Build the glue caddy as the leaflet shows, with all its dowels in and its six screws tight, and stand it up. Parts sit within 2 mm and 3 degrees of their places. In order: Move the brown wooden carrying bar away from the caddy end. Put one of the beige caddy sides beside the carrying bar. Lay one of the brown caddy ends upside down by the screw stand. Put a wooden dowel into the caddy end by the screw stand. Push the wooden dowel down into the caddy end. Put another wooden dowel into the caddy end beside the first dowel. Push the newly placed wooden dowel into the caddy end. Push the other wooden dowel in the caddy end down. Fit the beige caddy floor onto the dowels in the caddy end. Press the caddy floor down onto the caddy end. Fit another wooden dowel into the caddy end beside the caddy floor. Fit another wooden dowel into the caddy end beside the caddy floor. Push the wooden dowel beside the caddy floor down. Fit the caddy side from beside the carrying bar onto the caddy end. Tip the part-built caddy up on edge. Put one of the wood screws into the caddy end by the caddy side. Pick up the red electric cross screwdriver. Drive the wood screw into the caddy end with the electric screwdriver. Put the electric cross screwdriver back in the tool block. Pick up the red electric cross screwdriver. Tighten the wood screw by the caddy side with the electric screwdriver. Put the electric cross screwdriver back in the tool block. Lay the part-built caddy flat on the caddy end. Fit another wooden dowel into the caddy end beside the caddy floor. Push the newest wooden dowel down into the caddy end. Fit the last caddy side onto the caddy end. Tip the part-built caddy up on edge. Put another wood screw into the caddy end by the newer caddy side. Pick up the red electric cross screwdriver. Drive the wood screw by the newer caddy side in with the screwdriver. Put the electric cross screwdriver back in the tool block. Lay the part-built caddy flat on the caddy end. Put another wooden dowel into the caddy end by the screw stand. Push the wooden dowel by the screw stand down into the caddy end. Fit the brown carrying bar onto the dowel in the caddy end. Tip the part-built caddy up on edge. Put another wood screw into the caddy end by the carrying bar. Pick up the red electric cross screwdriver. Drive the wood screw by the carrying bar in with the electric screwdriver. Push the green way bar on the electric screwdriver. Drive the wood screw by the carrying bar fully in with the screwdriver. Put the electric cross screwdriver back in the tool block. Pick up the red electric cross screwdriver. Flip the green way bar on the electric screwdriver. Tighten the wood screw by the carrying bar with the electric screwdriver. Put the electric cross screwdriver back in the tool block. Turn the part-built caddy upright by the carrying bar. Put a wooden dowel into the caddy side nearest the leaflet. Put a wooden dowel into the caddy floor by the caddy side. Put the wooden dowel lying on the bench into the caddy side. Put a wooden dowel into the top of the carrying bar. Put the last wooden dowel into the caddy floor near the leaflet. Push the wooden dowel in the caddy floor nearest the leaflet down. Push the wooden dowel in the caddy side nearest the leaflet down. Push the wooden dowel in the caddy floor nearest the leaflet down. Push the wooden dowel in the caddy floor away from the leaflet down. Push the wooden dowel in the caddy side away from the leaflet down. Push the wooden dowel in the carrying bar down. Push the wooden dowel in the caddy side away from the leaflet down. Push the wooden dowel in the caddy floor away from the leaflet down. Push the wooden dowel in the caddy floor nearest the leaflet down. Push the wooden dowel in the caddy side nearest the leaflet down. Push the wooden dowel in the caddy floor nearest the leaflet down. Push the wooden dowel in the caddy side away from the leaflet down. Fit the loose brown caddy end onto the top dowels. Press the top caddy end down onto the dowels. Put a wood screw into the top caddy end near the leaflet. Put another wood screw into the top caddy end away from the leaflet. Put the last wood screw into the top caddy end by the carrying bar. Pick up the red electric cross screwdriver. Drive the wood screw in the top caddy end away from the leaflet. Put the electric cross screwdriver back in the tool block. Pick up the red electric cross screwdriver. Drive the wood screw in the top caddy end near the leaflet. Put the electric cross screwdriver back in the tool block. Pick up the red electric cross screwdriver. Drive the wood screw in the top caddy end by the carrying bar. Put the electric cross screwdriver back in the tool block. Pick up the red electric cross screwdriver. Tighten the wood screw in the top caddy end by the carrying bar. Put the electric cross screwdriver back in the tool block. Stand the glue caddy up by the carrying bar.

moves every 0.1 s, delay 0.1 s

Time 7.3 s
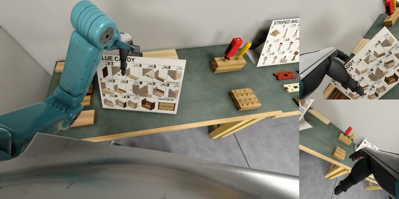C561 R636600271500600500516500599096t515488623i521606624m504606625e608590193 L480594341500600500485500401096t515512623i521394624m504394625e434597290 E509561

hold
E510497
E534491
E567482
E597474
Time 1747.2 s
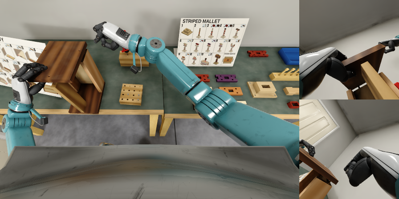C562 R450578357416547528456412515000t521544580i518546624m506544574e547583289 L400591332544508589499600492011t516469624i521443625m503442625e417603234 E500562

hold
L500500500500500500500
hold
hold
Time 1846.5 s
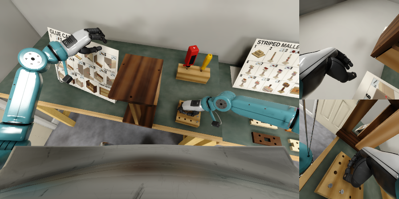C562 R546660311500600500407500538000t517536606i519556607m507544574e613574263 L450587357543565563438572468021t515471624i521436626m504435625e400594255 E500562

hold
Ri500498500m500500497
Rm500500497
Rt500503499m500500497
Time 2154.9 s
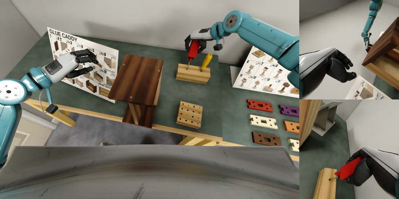C564 R557613379499600508425494566032t496523621i520567625m506575626e601554296 L451585331542565563438572468021t515471624i521436626m504435625e398592229 E500562

R500503499
R500504499
R500504500
hold
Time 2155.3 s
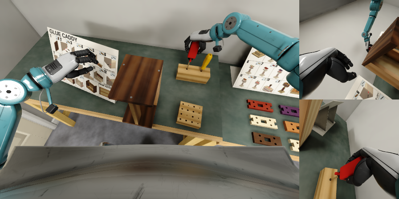C564 R557615379499600508425494566032t497523621i520567625m506575626e600555296 L451585331542565563438572468021t515471624i521436626m504435625e398592229 E500562

hold
hold
R500504499
R500509499
R500511499
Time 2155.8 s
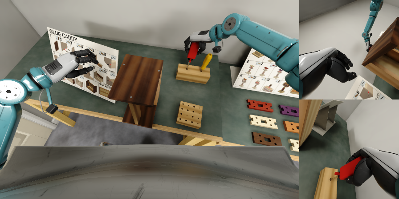C564 R557616379499600508425494566032t497523621i520567625m506575626e600555296 L451585331542565563438572468021t515471624i521436626m504435625e398592229 E500562

R501510500
R501506500
hold
hold
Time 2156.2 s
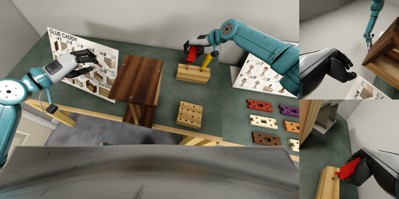C564 R557620379499600508425494566032t497523621i520567625m506575626e599558295 L451585331542565563438572467021t515471624i521436626m504435625e398592229 E500562

hold
hold
hold
Rt517545482i500474488
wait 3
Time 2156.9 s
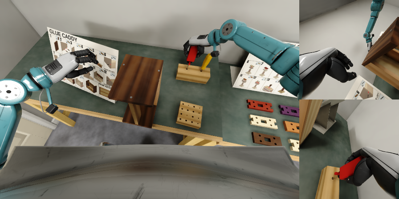C564 R557620379499600508425494566031t496523621i525565624m507575626e599558295 L451585331542565563438572467021t515471624i521436626m504435625e398592228 E500562

R500498499
R500501499
R500506499
R500510499t519545482i494475489m498483494
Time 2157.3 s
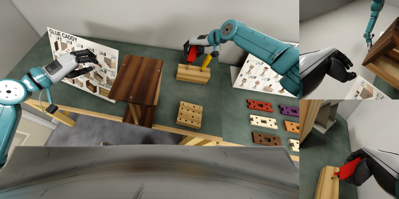C564 R557621379499600509425494566031t496524621i526564624m508575626e599558295 L451585331542565563438572468021t515471624i521436626m504435625e398592228 E500562

R500511500
R500510500
R500507501
R500504501t520545482i499474489
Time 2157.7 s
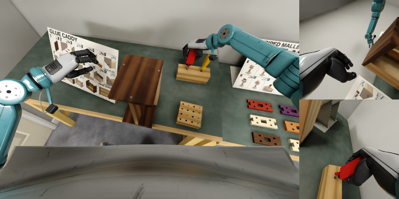C564 R557626379499600508425494566032t496523621i521566624m506575626e596561296 L451585331542565563438572468021t515471624i521436626m504435625e398592229 E500562

hold
R500499501500500499500
R500499501
hold
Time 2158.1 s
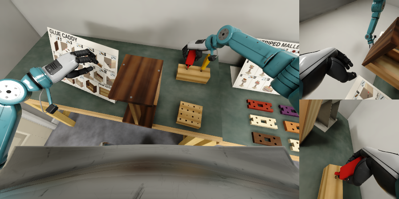C564 R557627379499600507425495566033t497523621i520567624m506574626e596561296 L451585331542565563438572468021t515471624i521436626m504435625e398592229 E500562

R500500500t509525495i500486496m500491498
Rt499500500i500499500m500499500
Rt500499500i500501500m500501500
Rt500499500i499502500m500502500
Rt501500500i499502500m500503500
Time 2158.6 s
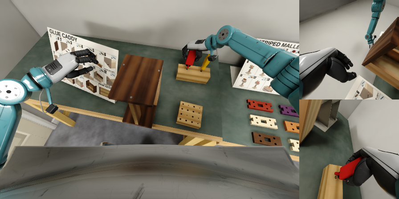C564 R557627379500600507425495566038t497519622i520569625m506576626e596561296 L451585331542565563438572468021t515471624i521436626m504435625e398592229 E500562

Rt500499500i500502500m500503500
Rt508494501i501506500m499504500
Rt515496502i501506500m499501499
R500500500t514495502i501509500m499504499
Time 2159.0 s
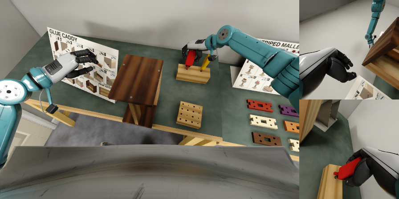C564 R557627379500600508425495566045t501516622i520573625m506579626e596561296 L451585331542565563438572468021t515471624i521436626m504435625e398592229 E500562

Rt509492501i501512500m499509499
Rt505493500i501509500m499508500
Rt503495500m499503500
Ri500501500m500499500
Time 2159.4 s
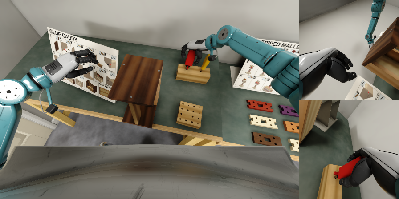C563 R557627379500600508425495566062t514509624i521585625m504587625e596561296 L451585331542565563438572468021t515471624i521436626m504435625e398592229 E500562

hold
Rt501496500i500504500m500503500
Rt500491500i500509500m500509500
hold
hold
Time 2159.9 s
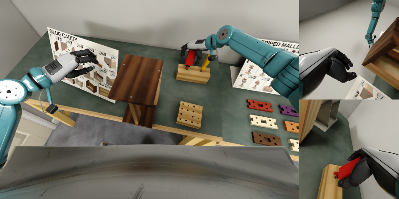C563 R557627379500600508425495566078t515500624i521593625m504593625e596561296 L451585331542565563438572468021t515471624i521436626m504435625e398592229 E500562

hold
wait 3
R500498500
R500494500
R501488500
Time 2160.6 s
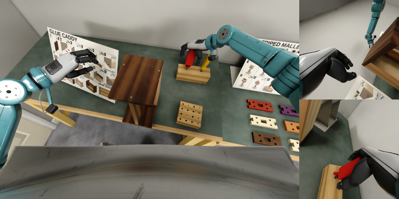C564 R557626379500600508425495566081t515499624i521595625m504595625e596560296 L451585331542565563438572468021t515471624i521436626m504435625e398592229 E500562

R502482501
R502479501
R500478500
R500478500
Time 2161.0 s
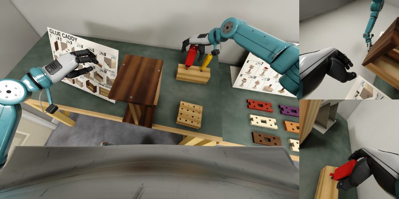C563 R557618379500600508425495566081t515499624i521595625m504595625e598557296 L451585331542565563438572468021t515471624i521436626m504435625e398592229 E500562

R500479499e508487500
R500478500e507486501
R499478500
R498480500
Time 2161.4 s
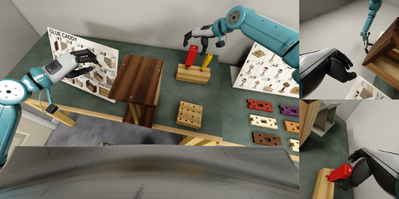C563 R557607379500600508425495566081t515499624i521595625m504595625e602551296 L451585331542565563438572468021t515471624i521436626m504435625e398592229 E500562

R499484500
R499488500
R500491500
R500495500
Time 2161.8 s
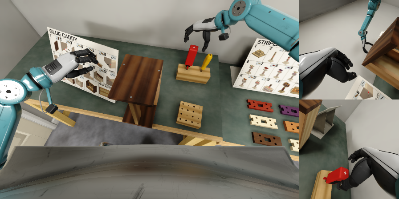C563 R557602379500600508425495566081t515499624i521595625m504595625e603549296 L451585331542565563438572468021t515471624i521436626m504435625e398592229 E500562

hold
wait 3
R499501500
hold
hold
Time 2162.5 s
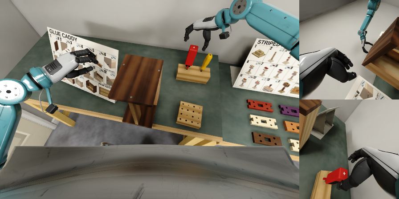C563 R556602379500600508425495566081t515499624i521595625m504595625e603548296 L451585331542565563438572468021t515471624i521436626m504435625e398592229 E500562

hold
R500495497t500502500i500499500m500499500 L499503498501501503500i500499500
R500489495t500504500i500496500m500497500 L497505495503503506500t500501500m500499500
R500485491t501506501i500496501m500498500 L494508491504505509500
R500484486t501516501i500490501m500495500 L493511489505506512500t500502500i500498500m500498500
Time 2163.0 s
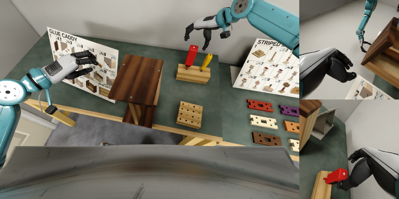C564 R556599378500600508425495566076t515501624i521592625m504593625e606547295 L450587329540566564433569471022t515471624i521435626m504435625e396591227 E500562

R502487482499501500500t500502500i500499500m500499500 L493512487506507513500
R503490479498502501500t500509500i500494500m500496500 L494511486506507513500t500502500i500498500m500498500
R504493477t500496499i500501499 L494511486506506513500
R504495475498502500500t500499500i500499500 L495511486506506513500t500502500i500499500
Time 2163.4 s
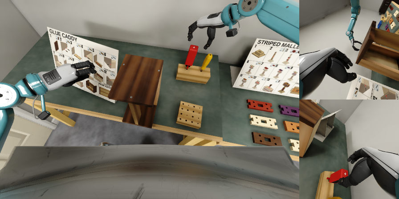C564 R557593370499600507426495567062t515510625i521586626m504590625e613545289 L447592323534567566419556484026t515473624i521433626m504433625e394588223 E500562

R504496475m500497500e517492485 L494512487506507513500i500499500m500499500
R504496475498501500500t500501500i500498500 L494512487506507513500t500502500i500498500m500498500
R504495475498502500500t500504500m500499500 L494512486506507513500m500499500
R504495475498502500500t501513499i500492500m500497500 L495512486506506513500t500502500m500499500
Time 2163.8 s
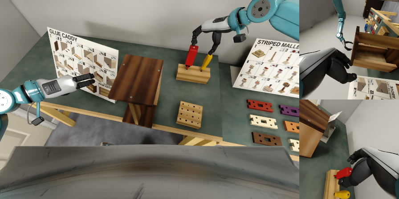C563 R559591359500600505428497569062t515509624i521585625m504586625e620542283 L444597318527566569409540497029t515475624i521431626m504431625e392585218 E500562

R506495475498501500500t500502500i500498500m500499500 L498513487505506512500i500499500m500499500
R507496475498501500500t500511499i500492500m500494500 L501515487504505510500i500499500
R505496476498502500500t499496500i500501500m500497500 L506517487503504508500m500499500
R504495477t500497500i500501500 L510519487503503507500t500501500i500499500m500499500
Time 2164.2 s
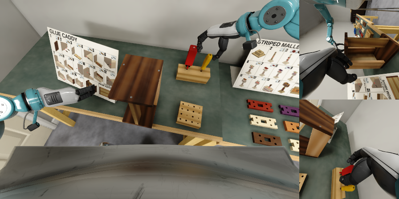C563 R561589348500600502430498571048t515518624i521579625m504583625e626540275 L444603312522565572403525508032t515476624i521430626m504430625e392584213 E500562

R503495481498501500500i500502500m500499500 L512519486503503506500
R502496485 L513519485503503506500t500502500i500499500m500499500
R502497489 L514519486503503506500
R501498492499501500500 L515518487502503506500i500499500m500499500
